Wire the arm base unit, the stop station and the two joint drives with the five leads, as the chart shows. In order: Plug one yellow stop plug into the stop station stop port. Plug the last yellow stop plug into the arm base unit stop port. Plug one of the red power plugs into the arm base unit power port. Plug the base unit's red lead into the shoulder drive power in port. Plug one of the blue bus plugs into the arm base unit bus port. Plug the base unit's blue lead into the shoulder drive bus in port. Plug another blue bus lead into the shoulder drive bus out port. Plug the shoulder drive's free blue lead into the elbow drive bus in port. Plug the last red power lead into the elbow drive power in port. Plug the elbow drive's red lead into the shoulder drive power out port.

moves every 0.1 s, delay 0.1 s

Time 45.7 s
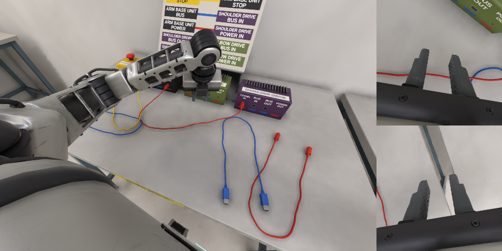C549 R628567265516594530587500451030e619527177 L507585358499594535600500503030e439556329 E530549

L440501498499485500500e447482485
L441501498499486500500
L442500499499486500500
L441500499500486501500
L441500498500486501500
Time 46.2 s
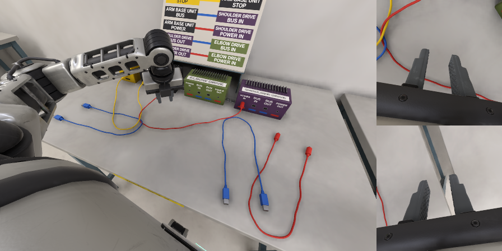C549 R628567265516594530587500451030e619527177 L475586357491594533596499529030e412547320 E530549

L442500498500485500500
L442500499500485500500
L442500499499486500500
L442499498499486500500
L441499498500486501500
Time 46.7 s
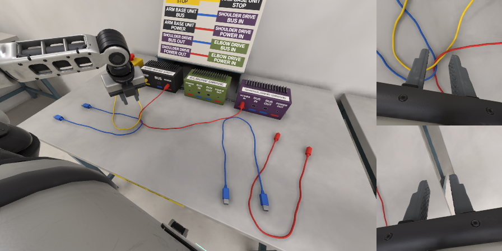C549 R628567265516594530587500451030e619527177 L444586356482594529585500553030e392531303 E530549

L441500498500486501500
L442500498500486500500
L442500498500486500500
L442500498500486500500
L442500498500486500500e496487479
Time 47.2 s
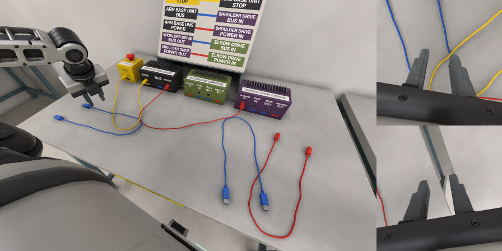C549 R628567265516594530587500451030e619527177 L413586354475594523568500573030e385514286 E530549

L442501498500486500500
L443506498500486500500
L446511498500486501500
L452515498500487501500
L461517498500489500500
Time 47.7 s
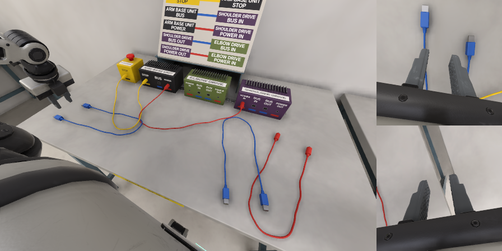C549 R628567265516594530587500451030e619527177 L383588353470594516547500588030e384509279 E530549

L472516498500492500500
L482513499500495501500
L491507500
L497502500500499500500
hold
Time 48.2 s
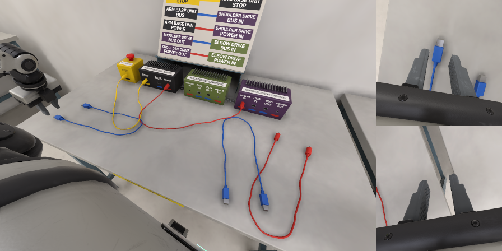C549 R628567265516594530587500451030e619527177 L369595352468594512535500594030e384511281 E530549

hold
L500512500
L500523501
L499525501
L499520501
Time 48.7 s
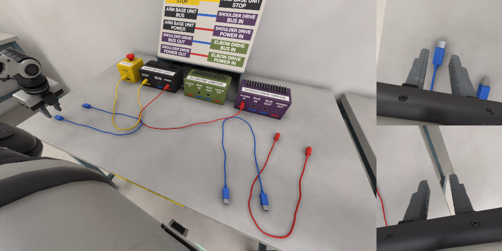C549 R628567265516594530587500451030e619527177 L369600352468594511534500594030e384513283 E530549

L500513500
L500507499
L500503500
hold
hold
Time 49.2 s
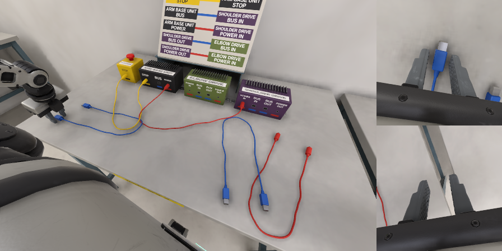C549 R628567265516594530587500451030e619527177 L368606353468594512534500594030e385515286 E530549

L501500500500500500470
hold
hold
hold
L503494500500502500500
L510484499500504500500
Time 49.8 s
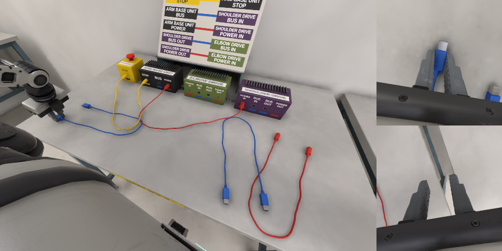C549 R628567265517594530587500451030e619527177 L369606353468594512534500594015e385515286 E530549

L519473498500508500500
L527467496500513500500
L534468495500517500500
L540473494500519500500e499490483
L545481494500519500500
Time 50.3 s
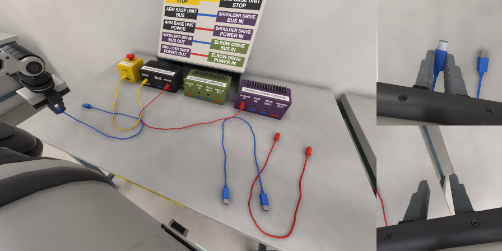C549 R628567265517594530587500451030e619527177 L380593351470594518551500586015e384508278 E530549

L548488494499519500500
L549494493499519500500
L550499493500519499500
L551501494500519499500
L551501496500519499500
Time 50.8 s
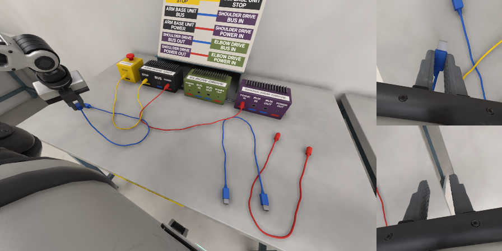C549 R628567265517594530587500451030e619527177 L405587348478594527578500563015e384506276 E530549

R500500500 L550500501500519500500
L549500509500519500500
L546501519499519500500
L541501529500519500500
L536500536500519499500
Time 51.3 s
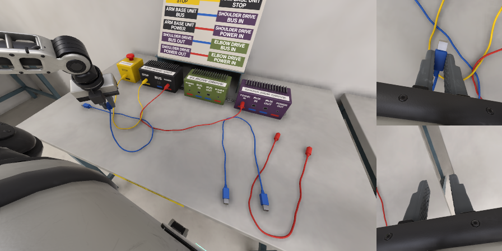C549 R628567265517594530587500451030e619527177 L431587351489594532595501532015e385515288 E530549

L532500539500519499500
L529500541501519500500
L528500542501519500500
L528502542501519500500e526531530
L528507541500519500500e529526529
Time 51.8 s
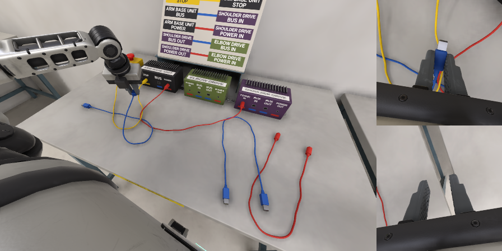C549 R628566265517594530587500451030e619527177 L448587372501594534600500497015e394534305 E530549

L525512538501518500500
L520516533501516500500
L514518525501512500500
L508518518501509500500
L504514511501505500500
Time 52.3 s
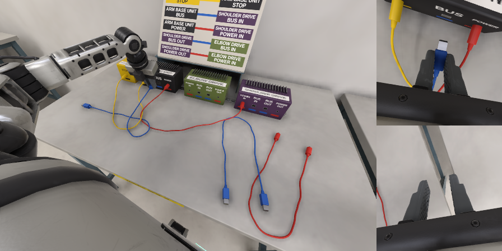C549 R628567265517594530587500451030e619527177 L460594390511594532594500467015e408546317 E530549

L502509506
L501505503500500500500
hold
hold
hold
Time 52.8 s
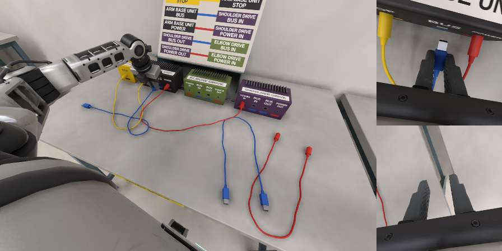C549 R628567265517594530587500451030e619527177 L462598393513594532593500463015e411548319 E530549

L500500506
L500499512
L501499512
L502499508
L503500507
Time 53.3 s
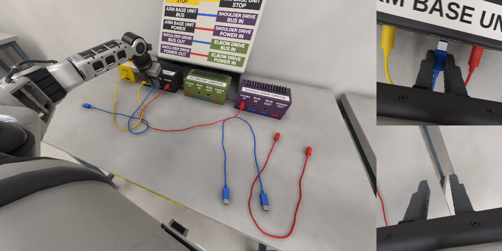C549 R628567265517594530587500451030e619527177 L462598397513594531593500463015e413549321 E530549

L502500508
L503500508
L504500509501500500500
L504500510
L505500512
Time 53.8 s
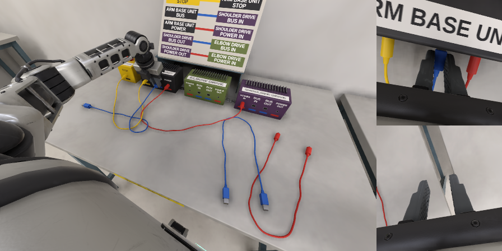C549 R628567265517594530587500451030e619527178 L463598400512594530593500463015e417549323 E530549

hold
hold
L502500504
L501500501
L500500499
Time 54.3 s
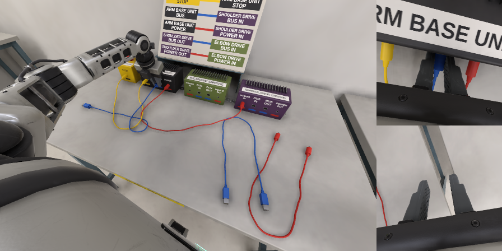C549 R628567265517594530587500451030e619527177 L463598401512594531593500463015e418550324 E530549

L500500499
L500500499
hold
hold
L500500499500500500515
hold
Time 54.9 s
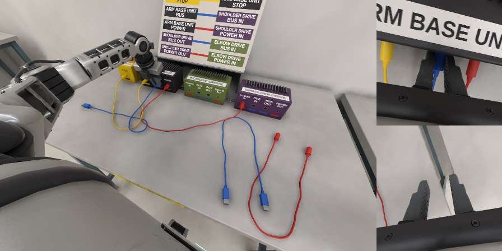C549 R628567265517594530587500451030e619527177 L463598400513594532593500463030e417549322 E530549

hold
hold
L498494497
L496483493
L491476490500495500500
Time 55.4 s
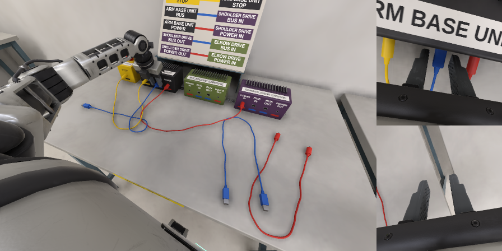C549 R628567265516594530587500451030e619527177 L463596399513594532593500463030e416549322 E530549

L485476488500488500500
L479481488500483500500
L475487488499482500500
L472493489499482500500
L471496490500482500500
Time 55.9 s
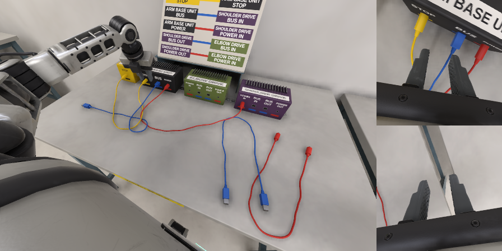C549 R628567265516594530587500451030e619527177 L453586393504594534599500487030e408544318 E530549

L470498490500482500500
L469499490500482500500
L469500490500481500500
L470500490499481500500
L470500490499482500500
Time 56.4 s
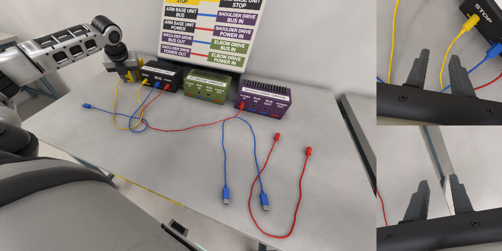C549 R628567265516594530587500451030e619527177 L437585388493594534598500521030e399539311 E530549

L469500490500482500500
L469500490500482500500
L470500490500482500500
L470501490500482500500
L470501489500482500500
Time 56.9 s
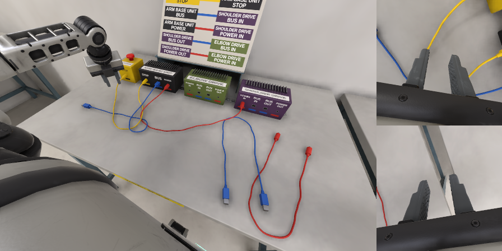C549 R628567265516594530587500451030e619527177 L420585382482594529585500552030e393533305 E530549

L470501489500482500500
L470502489499482500500
L471504490499482500500
L471506490500481501500
L472509489500481501500
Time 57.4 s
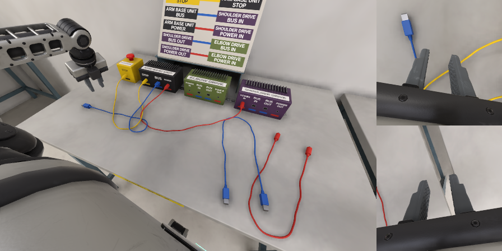C549 R628567265516594530587500451030e619527177 L405587377474594521563500578030e390528300 E530549

L472511489500482500500
L475513490500483500500
L478513492500485500500
L484511494500488500500
L488508496500491500500
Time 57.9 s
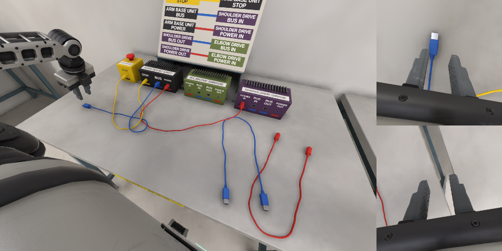C549 R628567265516594530587500451030e619527177 L391593371468594512536500593030e389525297 E530549

L493506497500494500500
hold
hold
hold
hold
L500512500500501500500
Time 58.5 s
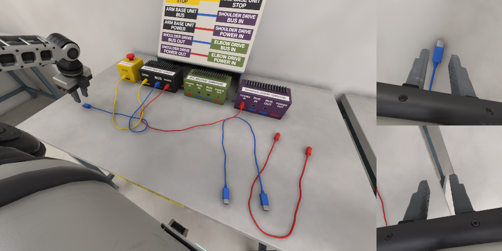C549 R628567265517594530587500451030e619527177 L389595370467594510529500596030e389525298 E530549

L499523501
L499526501500501500500
L499520501
L500513500
L499507500
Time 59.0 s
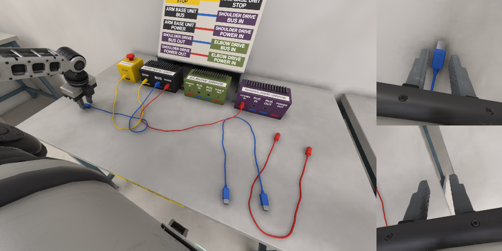C549 R628567265517594530587500451030e619527177 L389605371468594510531500595030e390528299 E530549

L499503500
hold
L500501500500500500470
hold
hold
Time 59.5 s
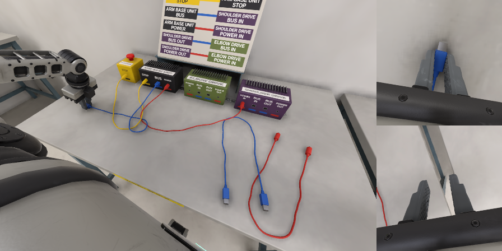C549 R628567265516594530587500451030e619527177 L388606371467594511531500595015e390529300 E530549

hold
L500499499
L502488495500501500500
L505475490500503500500
L509464482500507500500e490475478
L512461473500511500500e489471471
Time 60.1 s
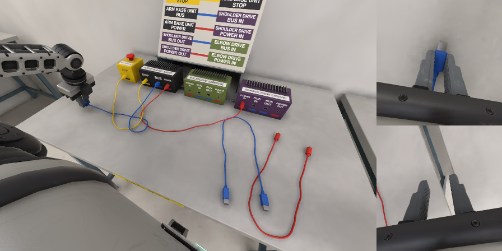C549 R628567265517594530587500451030e619527177 L390599368468594512534500594015e389525297 E530549

L516468464500512500500e490467465
L519478457499512500500
L523489453499512500500
L525496454499512499500
L530500466499513499500
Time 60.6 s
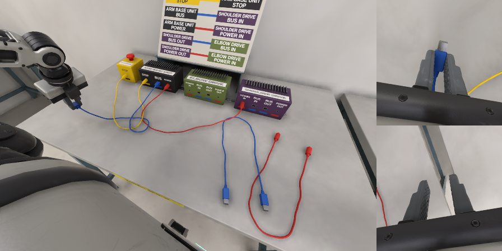C549 R628567265517594530587500451030e619527177 L400587347470594519554500584015e384508280 E530549

L535501481499515500500
L542501501500515500500
L548501514500515499500
L552501518499514499500
L553500516500512500500
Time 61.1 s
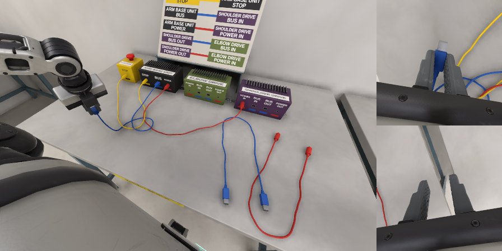C549 R628567265517594530587500451030e619527177 L421587344477594525574500567015e385509281 E530549

L554500512500510500500
L554500507500509500500
L554500503500508500500
L555500499501507500500
L555500495501507500500e537543537
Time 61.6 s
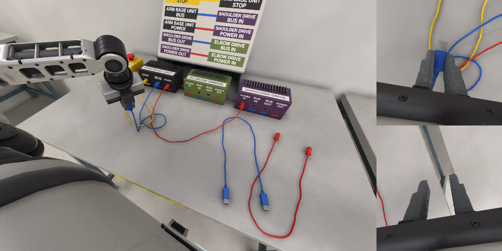C549 R628567265517594530587500451030e619527177 L450587348482594528584500554015e392532303 E530549

L555500491500508500500
L554500488500509500500
L553501484500510500500e543517528
L552500481500512499500e543502526
L551500478500513499500e541495524
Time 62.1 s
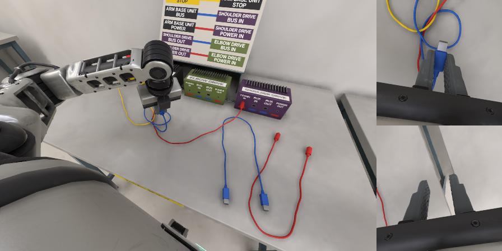C549 R628567265517594529587500451030e619527177 L479587342486594532592501539015e414549321 E530549

L549500475499515499500e541491521
L547500476499516500500e541486519
L548500485500516500500e542483516
L549501497500515499500e542487511
L551501507499513499500e542495507
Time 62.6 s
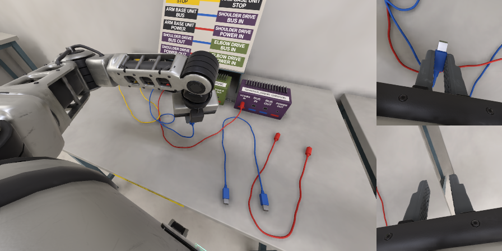C549 R628567265517594530587500451030e619528177 L505587332495594534599501512015e436544332 E530549

L553500512499513499500e542499504
L554499513500513499500e541497502
L554499514501512499500
L554500514501512499500
L554500515500513499500
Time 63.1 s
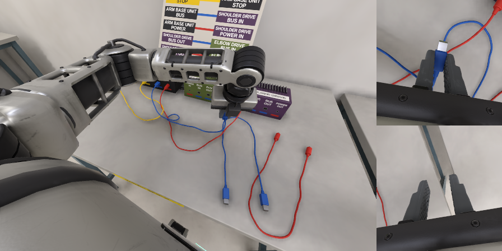C549 R628567265517594530587500451030e619527177 L533587339503594534599500490015e459542334 E530549

L553503516500513500500
L550507517500512499500
L542514518500511499500
L532519519500510499500
L520520517500507499500
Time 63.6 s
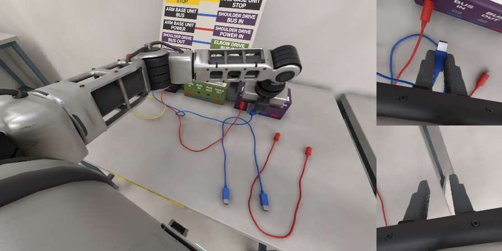C549 R628567265517594530587500451030e619527177 L560592349511594532594500467015e482542328 E530549

L511518513500504499500
L505513508
L502508505500501500500
L500504503
hold
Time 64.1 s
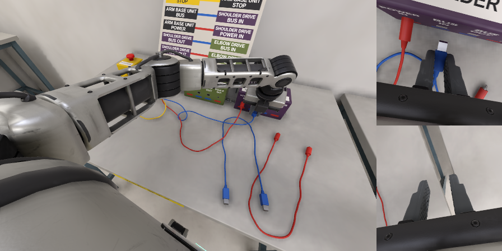C549 R628567265517594530587500451030e619527177 L563598353513594531593500462015e485545327 E530549

hold
hold
L500500506
L500500511501499500500
L501499511
L502499508
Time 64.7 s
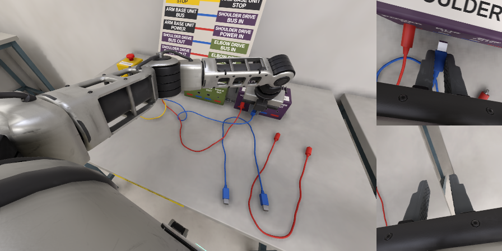C549 R628567265517594530587500451030e619527177 L563598355512594532593500463015e485545326 E530549

L503500507
L503500508
L503500509
L504500510501500499500
L504500510
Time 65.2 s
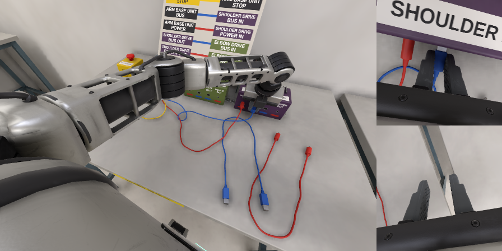C549 R628567265517594530587500451030e619527177 L564598359512594532593500463015e488544326 E530549

L504500512
L504500510
hold
L501500504
L500500501
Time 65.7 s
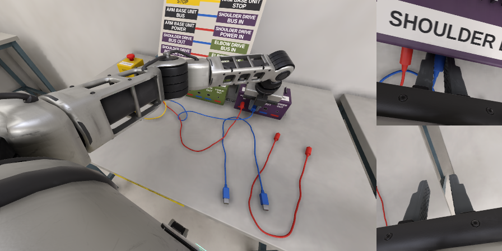C549 R628567265517594530587500451030e619527178 L565598361512594531593500463015e489544325 E530549

L499500499
L499500498
hold
hold
hold
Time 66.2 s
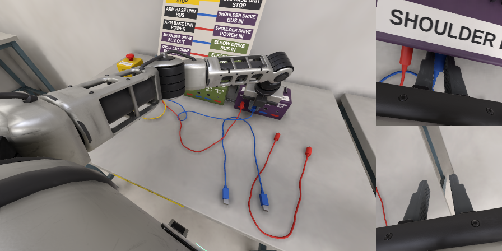C549 R628567265516594530587500451030e619527177 L565598360513594533593500463015e487544325 E530549

L500500500500500500500
hold
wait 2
L500500499500500500515
hold
hold
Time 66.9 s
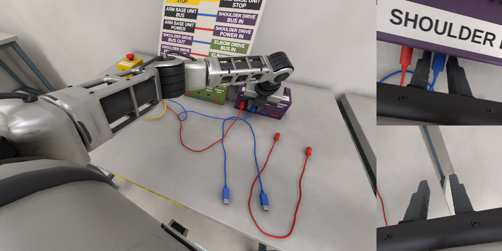C549 R628567265517594530587500451030e619527177 L565598360513594533593500463030e487545325 E530549

hold
L499495498
L497485493
L496477488500504500500
L496479487500512500500
L497485487500517500500
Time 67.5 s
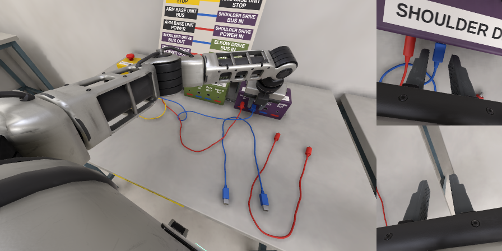C549 R628567265516594530587500451030e619527177 L564593357514594532592500461030e485543327 E530549

L498490485501519500500
L499491484501519499500
L499493483501519499500
L498495482501520499500
L498497481500520499500e487497505
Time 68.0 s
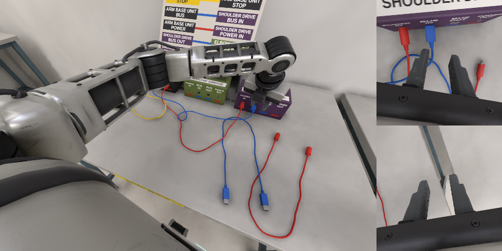C549 R628567265516594530587500451030e619527177 L563587349525593528574500433030e477542330 E530549

L499498481500519499500e489497504
L499498481501519499500e489500503
L498499480501519499500
L498500480500519499500
L498500480500519499500
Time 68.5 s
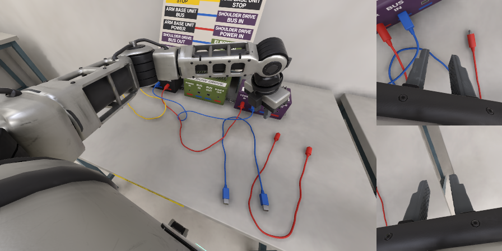C549 R628567265516594530587500451030e619527177 L562585339535592518545500411030e471541332 E530549

L498500480500520499500
L498500480500520499500
L498500480500519499500
L498500480500519499500
L498500480500519499500
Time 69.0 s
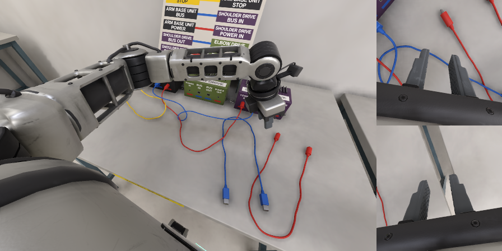C549 R628567265516594530587500451030e619527177 L561585327541591503507500400030e467544333 E530549

L497500480500519499500
L497500480499519499500
L497499480499519498500
L497500480499520498500
L496500479500520499500
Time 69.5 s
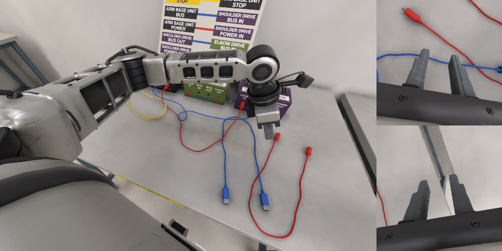C549 R628567265516594530587500451030e619527177 L560585317542590489475500403030e466545333 E530549

L496500479500519499500
L497500479499519499500
L496500480499519499500e504500499
L496500481499519499500
L496500480499519499500
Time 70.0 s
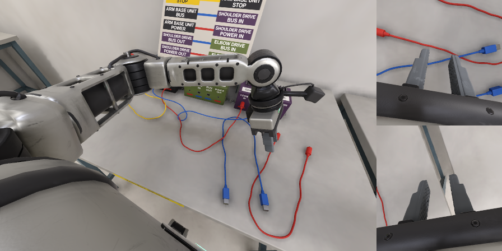C549 R628567265516594530587500451030e619527177 L557585305537589472440500420030e467547332 E530549

L496501480499520499500
L496502480499520499500
L496503481499519500500
L495504481499519500500
L495504481498519499500
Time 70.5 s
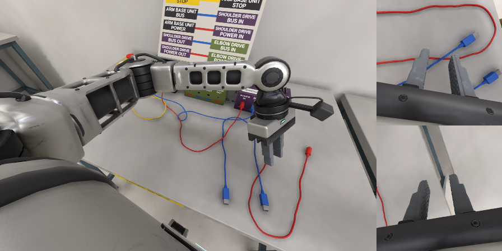C549 R628567265517594530587500451030e619527177 L556586296527588461417500444030e471548331 E530549

L495505481498519499500
L495506482499519500500
L495507482499519500500
L495508483499519500500
L495509484499520500500
